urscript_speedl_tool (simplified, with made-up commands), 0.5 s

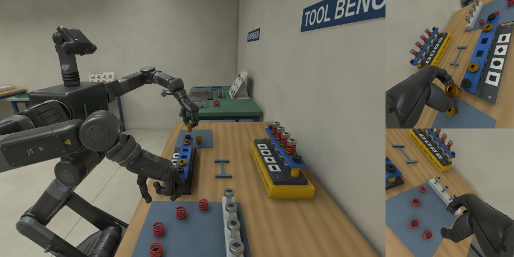R -93 339 438, 0 100 0, 98 0 22, 44, tips 15 17 124, 24 76 125, 7 76 125, -10 41 67, -21 40 59. L -31 368 1057, 1 100 0, -73 1 68, 32, tips 15 -24 124, 24 -71 125, 6 -70 125, -10 -42 56, -22 -42 51. Base. Camera 1359, -1 35 94, 100 4 0

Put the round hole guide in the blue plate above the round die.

right: speedl(in_tool([-0.001, 0.000, 0.001, 0.00, 0.00, 0.00]), a=5)
right: rq_move(138)
right: set_thumb([0.000, 0.000, 0.000])
right: set_index([0.000, 0.000, 0.000])
right: set_middle([0.000, 0.000, 0.000])
right: set_ring([0.000, 0.000, 0.000])
right: set_little([0.000, 0.000, 0.000])
left: speedl(in_tool([0.176, -0.133, -0.051, 0.00, -0.01, 0.14]), a=5)
left: rq_move(208)
left: set_thumb([0.000, 0.000, 0.000])
left: set_index([0.000, 0.000, 0.000])
left: set_middle([0.000, 0.000, 0.000])
left: set_ring([0.000, 0.000, 0.000])
left: set_little([0.000, 0.000, 0.000])
set_base([0.000, 0.000, 0.000])
